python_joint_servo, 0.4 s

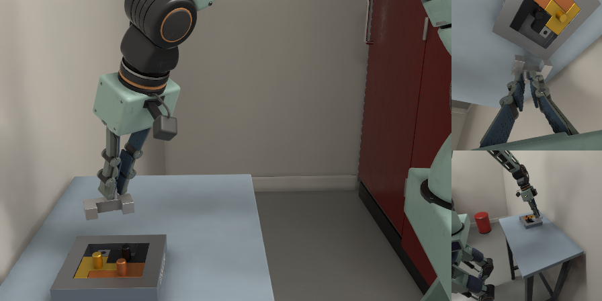R joints 16 23 32 113 -50 40 83, 556 11 112, 35 -24 -91, 56 83 0, 12. Torso joints 380. Camera 314 691 408, 10 -94 -33, -99 -11 0
arm.servo_j([0.287, 0.402, 0.556, 1.974, -0.880, 0.692, 1.456])
arm.gripper.move(0.012)
torso.move(0.380)

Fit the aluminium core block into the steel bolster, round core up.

arm.servo_j([0.106, 0.457, 0.520, 1.894, -0.866, 0.886, 1.801])
arm.gripper.move(0.000)
